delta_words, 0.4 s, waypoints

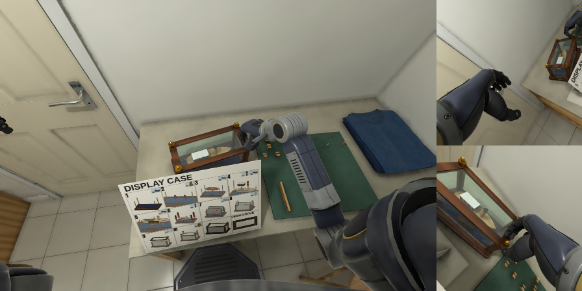R 111 589 397, 1 100 0, -52 0 86, 25, tips 15 27 125, 24 66 126, 6 67 125, -10 40 66, -21 39 59. L -457 317 210, 8 98 19, -36 21 -91, 66, tips 15 -6 125, 21 -87 125, 4 -87 125, -12 -88 122, -27 -89 109. Base. Head -9 56. Camera 1576, 0 83 55, 100 0 0

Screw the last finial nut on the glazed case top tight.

R right 4 down 1 away 1 ccw 50 tipleft 1 close 1t500500500i500500500m500500500r500500500l500500500 L away 1 tipaway 0t500500500i500500500m500500500r500500500l500499500 B500500500
